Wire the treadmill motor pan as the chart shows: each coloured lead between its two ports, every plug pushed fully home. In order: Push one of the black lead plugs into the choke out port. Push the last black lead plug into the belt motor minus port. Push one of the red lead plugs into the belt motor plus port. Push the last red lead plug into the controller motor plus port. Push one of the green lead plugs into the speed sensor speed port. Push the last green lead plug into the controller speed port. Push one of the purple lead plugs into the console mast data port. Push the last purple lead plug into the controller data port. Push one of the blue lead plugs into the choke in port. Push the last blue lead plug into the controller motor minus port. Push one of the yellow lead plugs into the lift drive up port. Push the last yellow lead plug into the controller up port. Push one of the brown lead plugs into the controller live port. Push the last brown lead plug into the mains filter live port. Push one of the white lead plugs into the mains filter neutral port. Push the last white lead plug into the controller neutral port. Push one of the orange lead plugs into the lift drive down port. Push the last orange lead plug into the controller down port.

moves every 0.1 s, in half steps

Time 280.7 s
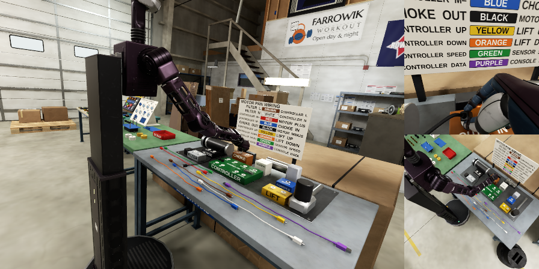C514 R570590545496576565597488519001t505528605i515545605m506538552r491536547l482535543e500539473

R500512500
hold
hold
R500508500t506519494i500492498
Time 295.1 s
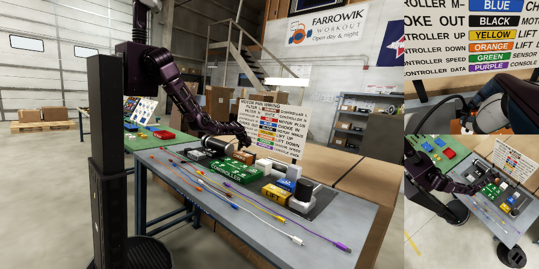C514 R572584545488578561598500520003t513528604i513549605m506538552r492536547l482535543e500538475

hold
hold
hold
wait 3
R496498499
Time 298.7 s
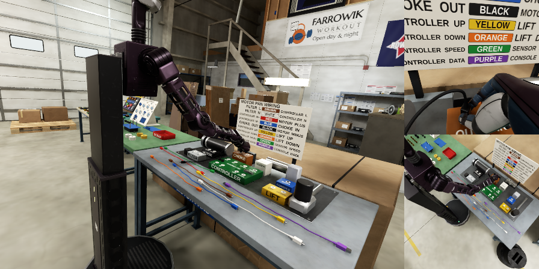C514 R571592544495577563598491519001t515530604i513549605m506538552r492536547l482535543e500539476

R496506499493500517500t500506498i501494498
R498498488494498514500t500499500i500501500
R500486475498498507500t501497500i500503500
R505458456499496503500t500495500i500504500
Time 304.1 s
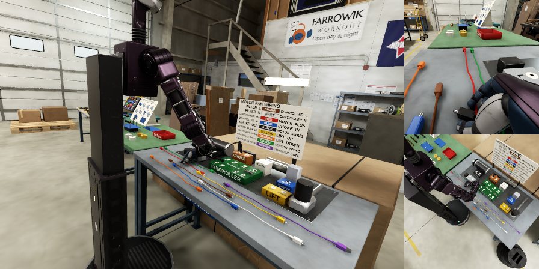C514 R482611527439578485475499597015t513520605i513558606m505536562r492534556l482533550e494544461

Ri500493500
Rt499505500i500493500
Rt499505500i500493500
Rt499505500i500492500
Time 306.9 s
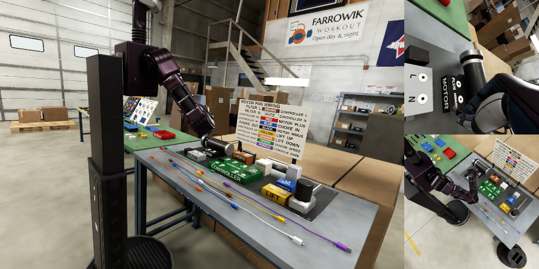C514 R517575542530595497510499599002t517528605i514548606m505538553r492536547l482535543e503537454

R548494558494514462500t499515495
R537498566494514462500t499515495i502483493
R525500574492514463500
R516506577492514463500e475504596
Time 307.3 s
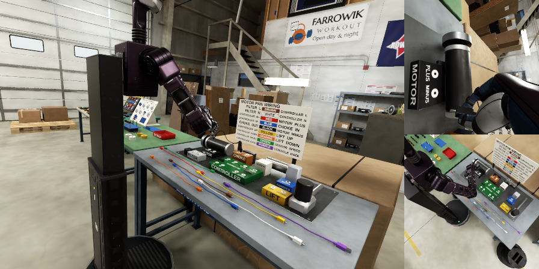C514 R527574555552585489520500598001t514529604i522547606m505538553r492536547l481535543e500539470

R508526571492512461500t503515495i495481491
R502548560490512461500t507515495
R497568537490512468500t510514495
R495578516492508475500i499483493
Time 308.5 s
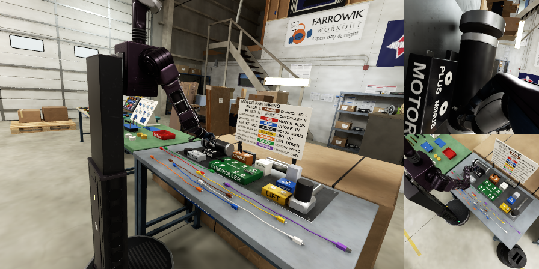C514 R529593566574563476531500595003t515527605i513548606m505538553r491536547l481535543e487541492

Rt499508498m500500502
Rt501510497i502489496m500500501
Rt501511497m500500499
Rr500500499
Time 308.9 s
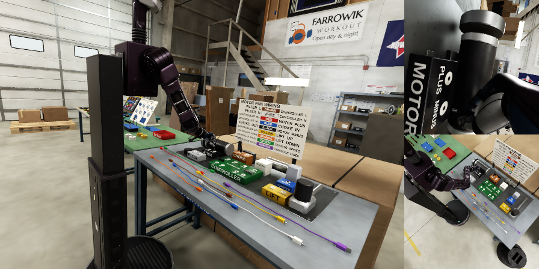C514 R529593566574563476531500595003t514527605i514547606m505538554r491536548l482535543e487541492

hold
Rl500500499
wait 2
R499502498502500499500
R499506498504500499500
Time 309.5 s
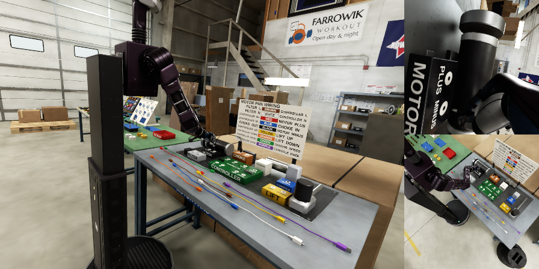C514 R529594566574563476531499595003t514527605i514548606m505538553r491536547l482535543e487541492

R499508498504500499500
R499508498
R499508498502500499500
R499510498
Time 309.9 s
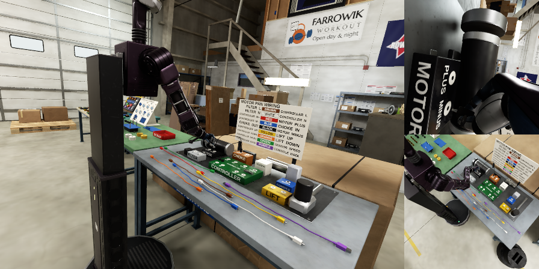C514 R530595566574563477531497595003t514527605i514548606m505538553r491536547l482535543e486541491

R500510500
R500508500
R500508500
R498508501
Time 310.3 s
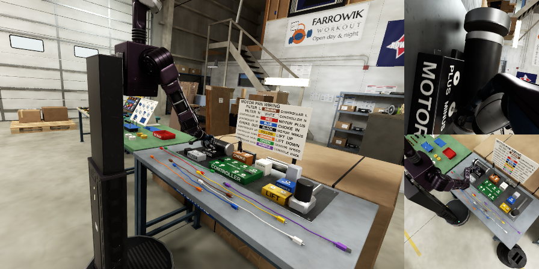C514 R530597566574563477531497595003t514527605i514548606m505538553r491536547l482535543e486541492

hold
hold
Rt501513496i502487496
Rt501515495i502485495
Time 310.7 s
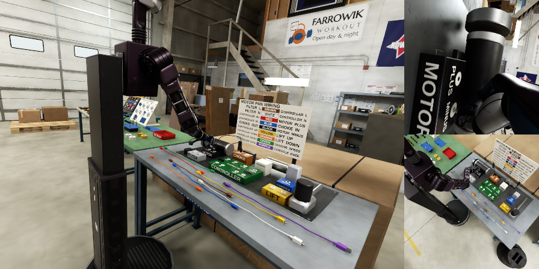C514 R530598566574563477531497595003t514527605i513548606m505538553r491536547l482535543e485541493

Rt501517494i503483493
Rt502518493i504481492
Rt502520492i504479490
Rt502521492i504478490
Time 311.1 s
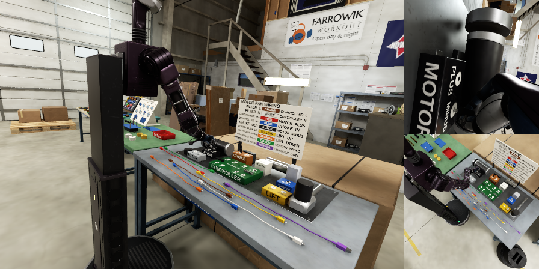C514 R530598566574563477531497595002t513528604i513548606m505537553r491536547l482535543e485541493

Rt503523491i505477489
R498504501t503524490i505475488
R496508499
R494510500
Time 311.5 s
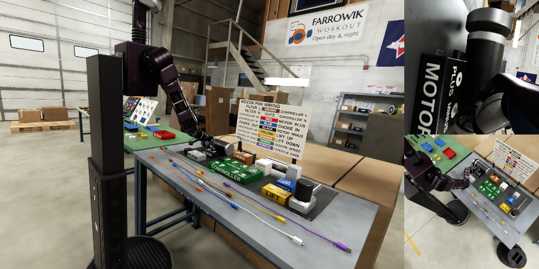C514 R530598566574563477532497595002t513528604i513548606m505537553r491536547l482535543e485541493

R496512499
R497512499
R497514497
R499516496
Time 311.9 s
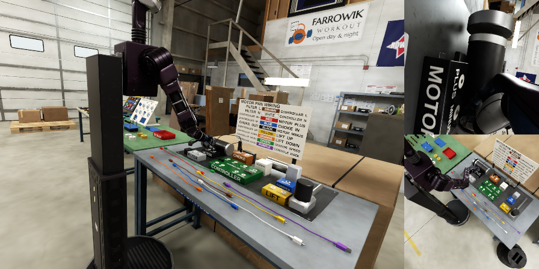C514 R529599566575563478531496595001t511529604i513548606m505537553r491536547l482535543e484541494

R500516494
R500514494
R500514494t508523490i505474487
hold
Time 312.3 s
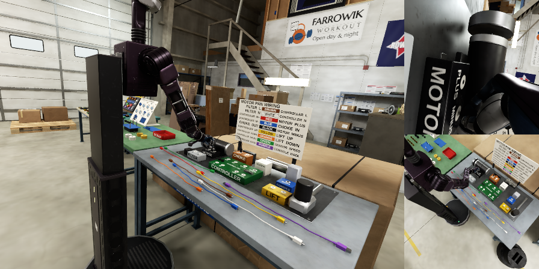C514 R529600566575562478531496595001t510530604i513549606m505537553r491536547l482535543e484541494

hold
R500512492
R499508490
R497510490t508522491
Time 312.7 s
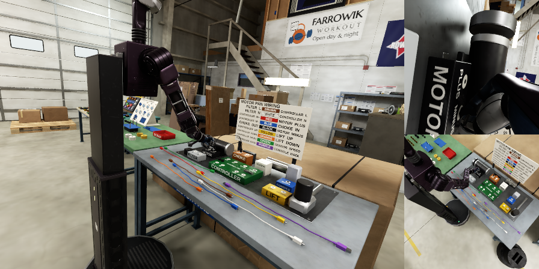C514 R529600566575563478531496595001t511530604i513549606m505537553r491536547l482535543e484542494

R498514492
R498514492
hold
hold
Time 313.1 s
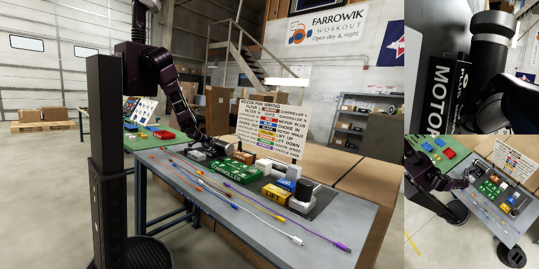C514 R529601565575562478531496595000t512531604i513550607m505537553r491536547l482535543e484542494

hold
hold
hold
R498512494e516490503
Re528480510
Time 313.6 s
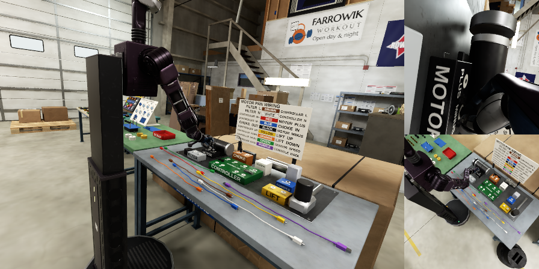C514 R529601565575562478531496595000t512531604i513550607m505537553r491536547l482535543e485541494

Re533476513
Rt509520492e529476514
Re526474517
Re523472520
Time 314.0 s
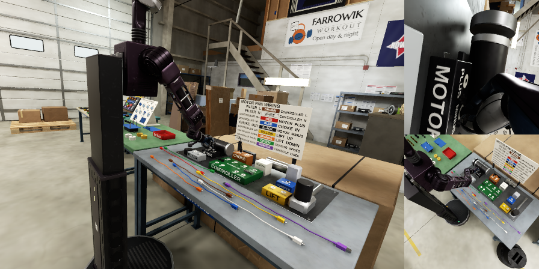C514 R529601565575562478531496595001t512531604i513550607m505537553r491536547l482535543e491536497

Re520472523
Re516472524
Re513472527
Re509472529
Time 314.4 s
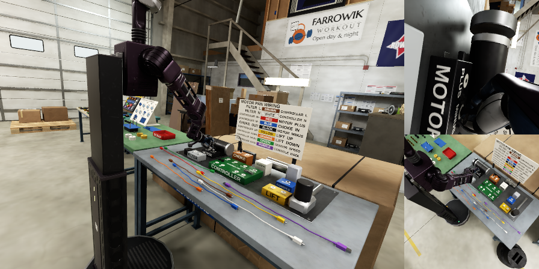C514 R529601565575562478531496595001t512531604i513550607m505537553r491536547l482535543e495529502

Re503472530
R498510494497500503500t504511497i502485495
R498506494495500504500t499500500i500499500
R490500495493500504500t500498500i500502500
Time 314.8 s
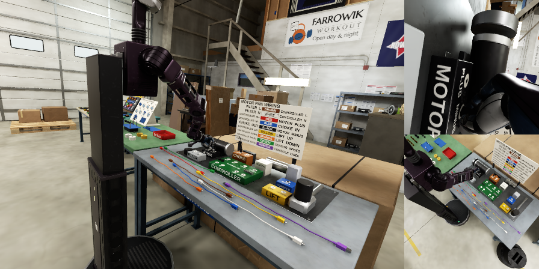C514 R529601565575562477531498595002t512530604i513552607m505537553r491536547l482535543e497525506

R479490500t501496500i500503500
R465466509t501489500i500508498m500500502r500500501l500500501e513492496
R448434516t500492500i500507497m500499504r500499504l500499502e525478499
R452416513t500494500i500505498r500499503l500498505e532466503
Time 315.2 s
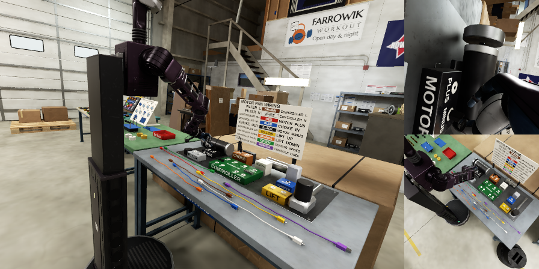C514 R521592567574563476531500595014t512522604i513560605m505537556r491535549l482534544e500523505

R466420511i500501499m500499506r500499505l500499504e531452511
R478428509i500498500m500500505e523412547
R475432508m500500505r500500503l501500501e505376578
R453430504m500500502l501500501e472354599
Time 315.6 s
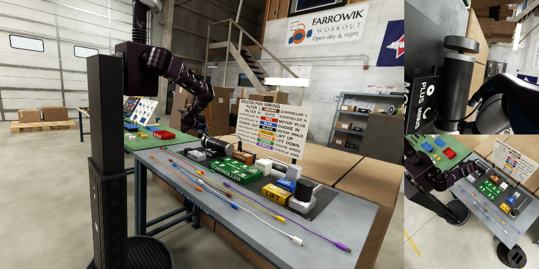C514 R516578569574563477530499595015t512520604i513559605m505536561r492535553l482533547e505506513

R429434501500504500500m500500501r500500502l501500501e440368596
R422452497502506508500l500500501e442410568
R424478497506510519500l500500501e466454532
R434494497509512529500r500499501l500500501e499488503
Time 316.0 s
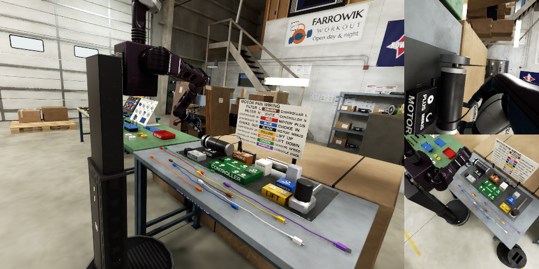C514 R500570568567570476534499594015t512520604i513559605m505536562r492534555l482533549e496487527

R445500498511514534500l500500501e517504488
R449502497513514536500e527516479
R447502498515514535500e526520477
R447502498517514534500e524522478
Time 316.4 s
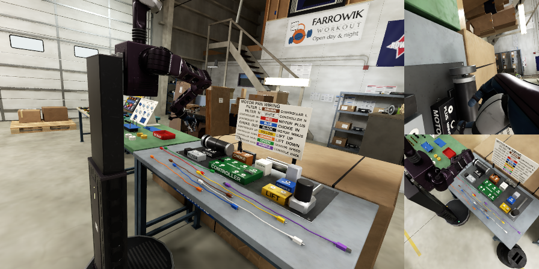C514 R490571568546586478543499590015t512520604i513559605m505536562r492534556l482533549e500490524

R447502498517514534500e524526476
R446502496519512534500e525532471
R446502496519512534500e520538471
R446504496521514533500e518544469
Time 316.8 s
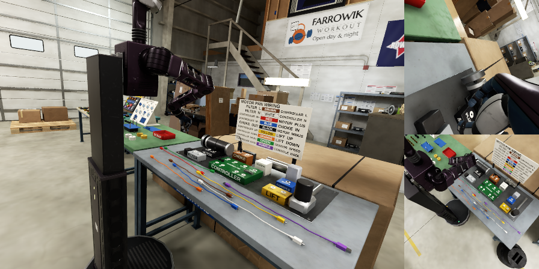C514 R478572568522597487552499586015t512520604i513559605m505536562r492534556l482533549e504496518

R447506498521514533500
R447506498521514533500
R445504498523512533500
R447504498522512531500
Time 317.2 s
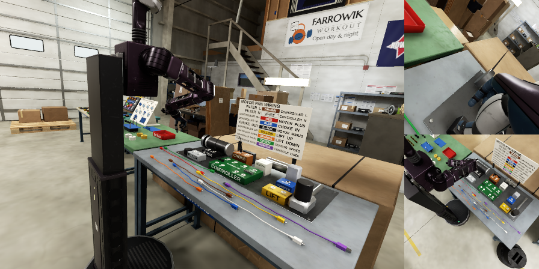C514 R467573568499600502560499580015t512520604i513559605m505536562r492534556l482533549e506504513

R446506496524512530500
R448510493524514530500e495544476
R448516495524514530500e490548476
R451524497526514530500e487554471
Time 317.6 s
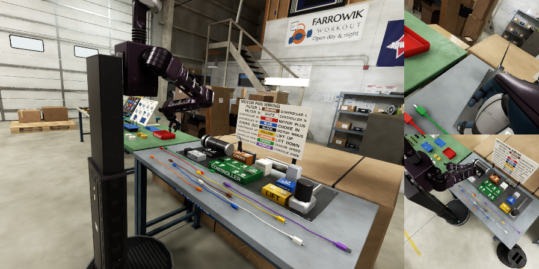C514 R456576568479596519567500574015t512520604i513559605m505536562r492534556l482533549e505513509

R455534497527512527500e482562464
R465546496527512527500e480572450
R476554497527514527500e475582434
R489558497529514526500e471582421
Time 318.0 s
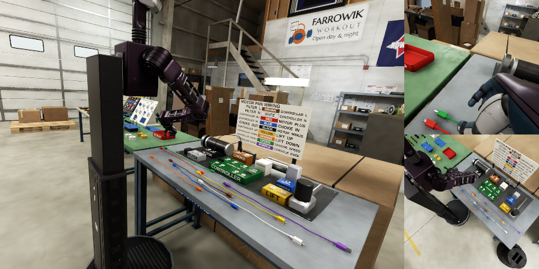C514 R449585568464585539574500567015t512520604i513559605m505536562r492534556l482533549e501527499

R496552495526512523500e469572422
R501536496517508514500e479546446
hold
R501502502
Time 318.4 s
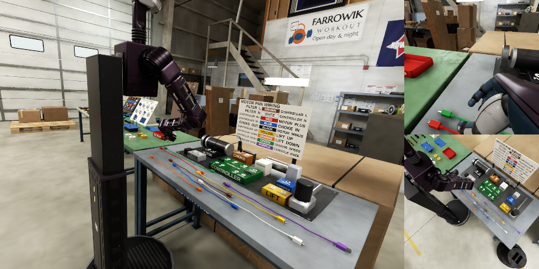C514 R449590568460577549577500564015t512520604i513559605m505536562r492534556l482533549e496537489

hold
Ri500501500
R490514514500498500500t500502500i500499500
R473536534500496500500t501510498i501491498m500500499r500500498l501500499
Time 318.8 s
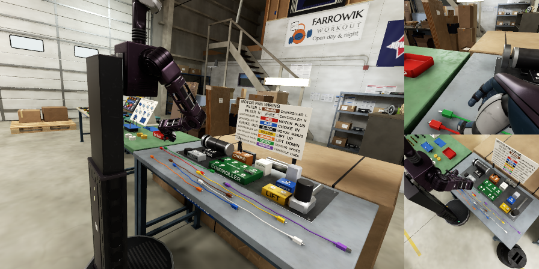C514 R448592569459577549577500564014t512521604i513559605m505536562r492534556l482533549e496537489

R458554553500496500500t500503500i500497500m500500501r500500499l501500500
R451564559499494498500t501511498i501489498m500500499r500500498l501500499
R456564554t500501500i500500501m500501501r500500501l500500501e415520531
R466556538500496500500t501510497i502490497m500501498r500501499l500500499e416524514
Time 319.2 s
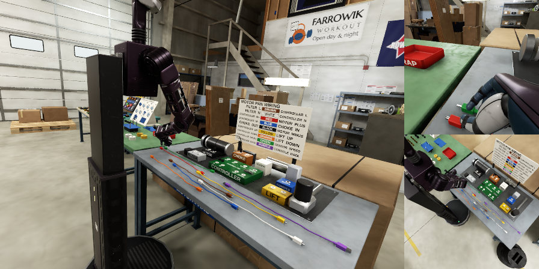C514 R439605581458577547574499567002t513529603i513551604m505536561r492534555l482533549e481542497

R476546524500498500500t499493502i499505502m500500501r500500501l500500501e429522501
R487534510m500500501r500500501e449516499
R493522504t499491502e468508499
Re487502500
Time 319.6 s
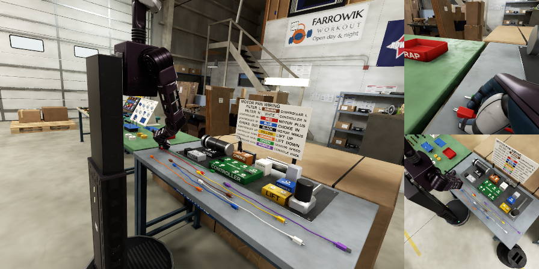C514 R437611583458577547574499568010t512523604i513555606m505537562r492534555l482533550e470545497

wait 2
Ri500501499
Rt500505500i500494499
R500502500i500494500
R501504502i500496500
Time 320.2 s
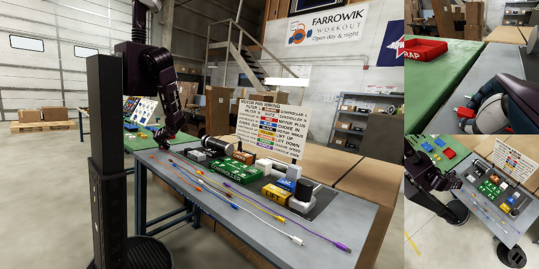C514 R437611583458577547574499567006t512526604i513552605m505537562r492534556l482533550e469545497

Rt500504500i500496500
Rt500501500i500498500
Rt500506498i501493498m500500499r500500499l500500499
Rt501511496i502488495m500500497r500500497l500500498
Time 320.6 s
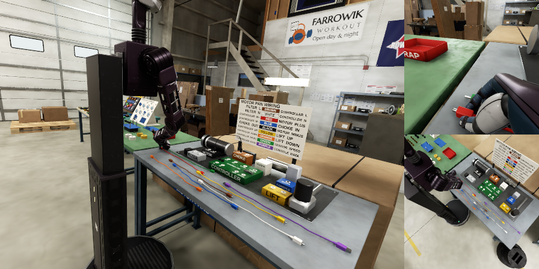C514 R437611583458577547574499567003t513527604i513549605m505537562r492534555l482533549e469545497

Rt501509497i502490496
R498500501t500505498i501495498m500500497l501500498
Rm500500497r500500498l501500498
Rr500500498
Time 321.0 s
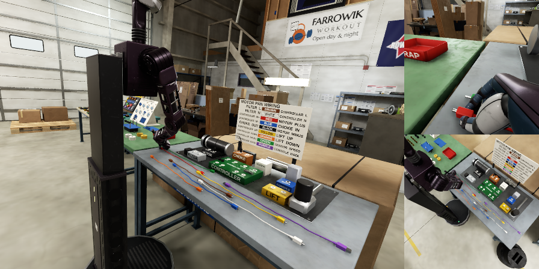C514 R437611583458577547574499567003t513527604i514549605m506537558r492534552l483533547e469545497

Rm500500497r500500498l500500498
R500484500497500499500t501508498i501493498r500500498
R500458500497498497500m500500497r500500498l500500498e520504483
R501426504493494492500r500501498l500501498e527504479
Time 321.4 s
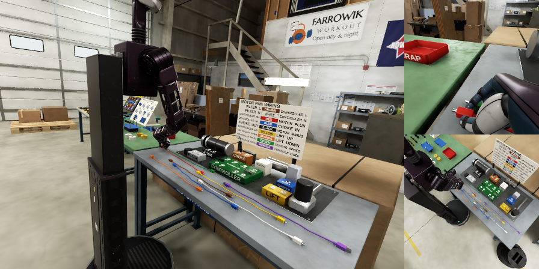C514 R437606583458579545573499568003t513528604i513549605m506537555r492533550l482533545e471545496

R501402504485490486500m500500498e531496492
R501388504479486479500t501509498i501490497m500501498r500501498
R505384503478484476500t501511497i502488496l500501499
R518392497478482476500t501513496i502486495r500501499
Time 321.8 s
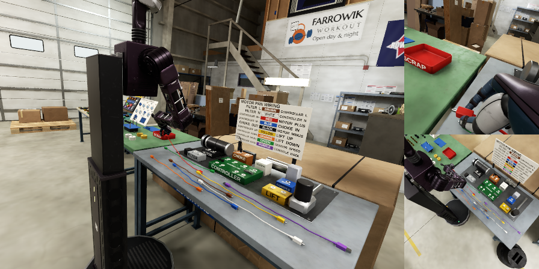C514 R438584583467589531566499575003t513528604i513549605m506538553r492535548l482534543e479542498

R536404487478482476500t502516495i503485494e558452537
R559424475480484475500t502518494i503484493e574442529
R582444468481484472500t502518493i503483492r499501499e583440512
R596466464481484472500e583442497
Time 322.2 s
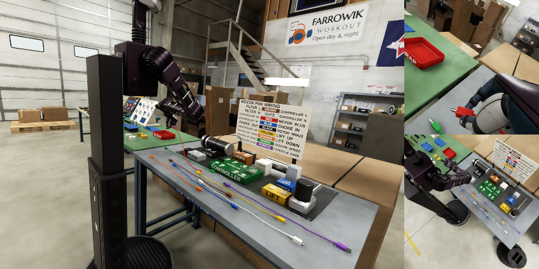C514 R452570577481597515557499582002t513529604i515548605m506538553r492536547l482535543e492531502

R601482462481484472500e582440489
R601490462481486472500e576440482
R601490462483484472500e574428483
R599490461485484471500t504514495i501485494e572410490
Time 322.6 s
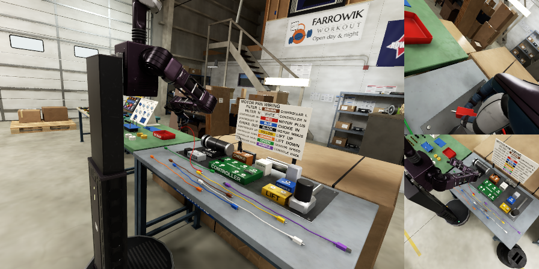C514 R473568569499600502547499588002t512529604i515548605m506538553r491536547l482535543e508519499

R596492459485484471500t504512496i500487495e566396496
R599490461484486469500t504515495i501485494e555398493
R599488463484486469500t504517494i502483493e545416482
R595488462487484471500t503518493i503482492e537438470
